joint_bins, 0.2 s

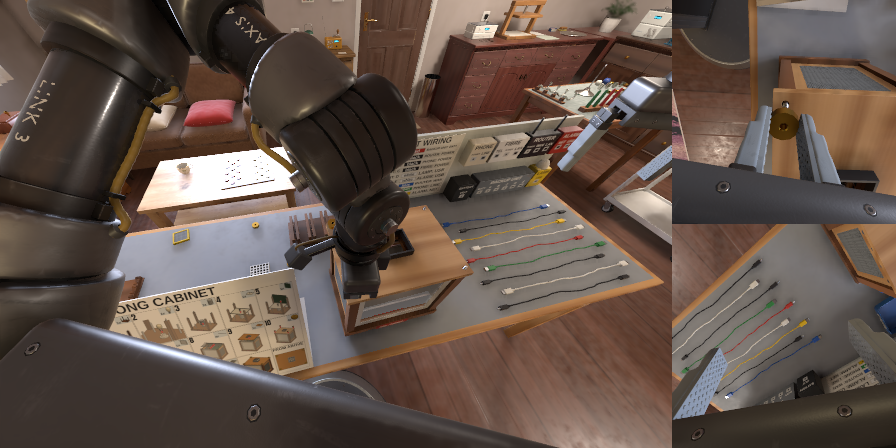R joints 142 33 -132 89 -84 41 132, 520 -361 1232, 0 0 -100, 0 100 0, 110. L joints 123 0 -97 134 -62 19 151, 303 21 1075, 0 0 -100, 97 26 0, 24. Torso joints 763. Base. Head 12 50. Camera 125 15 1455, 63 13 -77, 21 -98 0

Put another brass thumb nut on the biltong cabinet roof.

128 128 128 128 128 128 128 255 129 127 125 128 131 127 137 30 128 128 128 128 128 128
